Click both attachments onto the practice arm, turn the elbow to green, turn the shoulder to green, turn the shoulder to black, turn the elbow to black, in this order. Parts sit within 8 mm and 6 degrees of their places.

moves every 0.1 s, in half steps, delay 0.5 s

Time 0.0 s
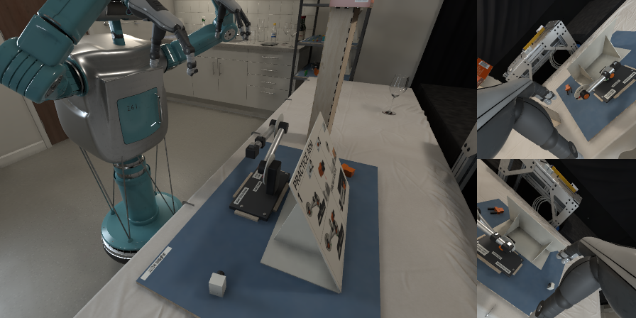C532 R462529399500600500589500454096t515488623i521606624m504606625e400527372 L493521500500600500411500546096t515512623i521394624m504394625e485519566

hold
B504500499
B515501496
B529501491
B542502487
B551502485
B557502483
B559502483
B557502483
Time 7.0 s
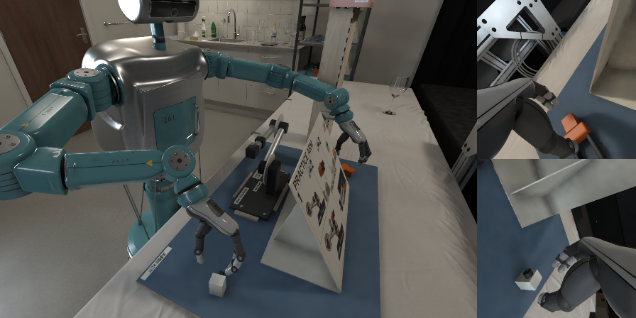C532 R490614331488590459596500472051t515514624i521580625m504579625e403557337 L605617444500600500430500571071t515495624i521410625m504410625e543560517

R498526499 L500520500
R498528499 L500522500
R500528500 L500522500
R500526500 L500524500
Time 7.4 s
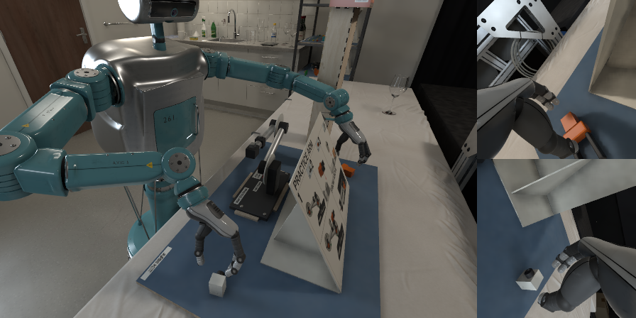C532 R490616330488590459596500472051t515514624i521580625m504579625e403558337 L606619445500600500430500571071t515495624i521410625m504410625e543561517

R500526500 L500522500
R500526500 L500520500
R500524500 L502518501
R500518500 L502514501
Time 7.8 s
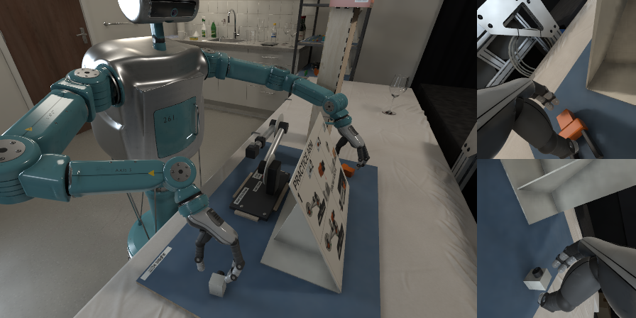C532 R490621330488590459596500472051t515514624i521580625m504579625e403560337 L606623445500600500430500571071t515495624i521410625m504410625e543563516

R502510501 L500508500
R503504499 L498504499
R500502500
hold
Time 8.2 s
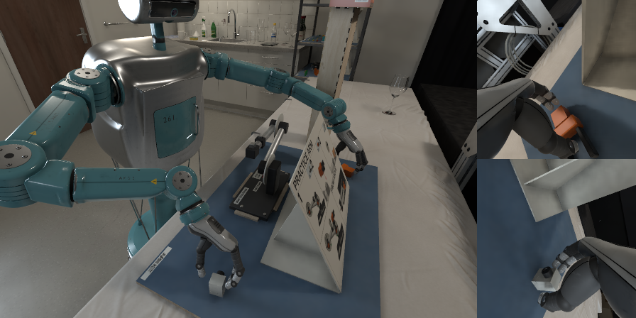C532 R490626330488590459596500472051t515514624i521580625m504579625e404563338 L606627445500600500430500572071t515495624i521410625m504410625e542565515

Rt500503501i500497500m500497500 Lt500497500i500504500m500503500
Rt500508501i500492500m500492500 Lt500491500i500509500m500508500
Rt500512500i500488500m500488500 Lt500488500i500513500m500512500
Rt500512500i500488500m500488500 Lt500488500i500512500m500512500
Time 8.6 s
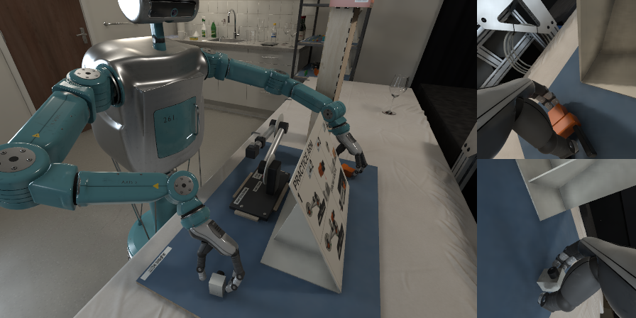C532 R490629330488590459596500472051t515514624i521580625m504579625e405564338 L606629445500600500430500571071t515495624i521410625m504410625e542566515

Rt500502500i500498500m500499500 Lt500497500i500502500m500501500
Rt501510498i500494499m500497499 Lt501484498i499509499m500503499
Rt502525492i499485495m500493497 Lt502468492i499519496m500508497
Rt504538483i499475490m500487494 Lt504459487i499527493m500514496
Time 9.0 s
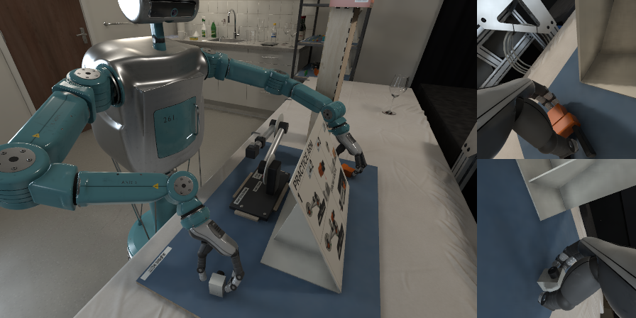C532 R490629330488590459596500472045t515517625i521577625m504576625e405564338 L606630445500600500430500571064t515493624i521414625m504413625e542566515

Rt504537483i499474490m500486495 Lt504462487
Rt504538482i499473489m500485494 Lt504459486i500530492m500517496
Rt504538483
Lt503461486m500516496
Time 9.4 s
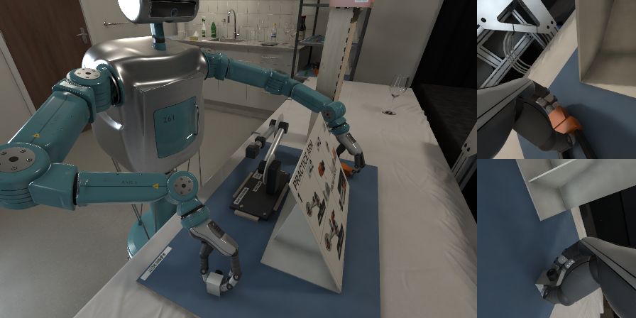C532 R490629330488590459596500472029t515525625i521569625m504569625e405564338 L606630445500600500430500571049t515484624i521422625m504420625e542566515

Rt504537483m502486495 Lt503464489i498525494m500514497
R500498500 Lt503463488i498526493
R500490500 L500498500t504460486i499528492m500515496
R500480500t502538482m501487495 L500496500t504459485i500529492
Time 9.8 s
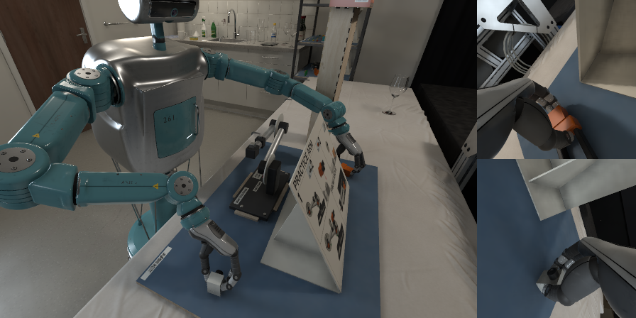C532 R490629330488590459596500472024t515528624i520568625m504567625e405564338 L606630445500600500430500571045t515482624i521422625m504421625e542566515

R502464501 L500492500
R502450501e494476495 L502488501t504458485m501516496
R501440503500494500500e494468495 L502486501
R500438504500488500500 L500484500
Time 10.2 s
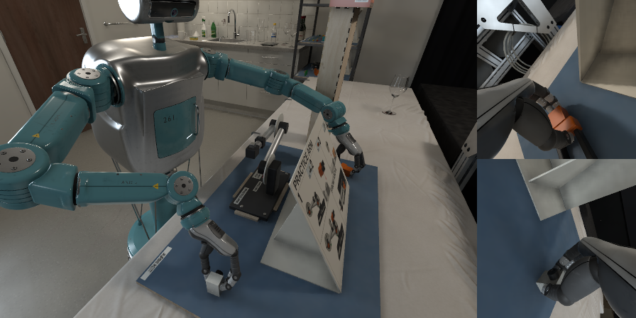C532 R490629330488590459596500472024t516528624i517567625m504566625e405564338 L606630445500600500430500571045t515483625i521423625m504422625e542566515

R500438509500482500500 L500480500
R501440516502476501500 L499478502
R502442522502472501500t501538482i503472489 L499476502
R503446524500470500500 L501474503
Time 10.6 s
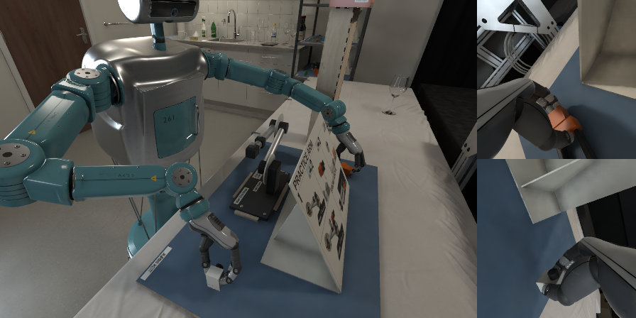C532 R490622330488590459596500472024t516528624i517567625m503566625e404561337 L606628445500600500430500571045t515482624i522423625m504422625e542566515

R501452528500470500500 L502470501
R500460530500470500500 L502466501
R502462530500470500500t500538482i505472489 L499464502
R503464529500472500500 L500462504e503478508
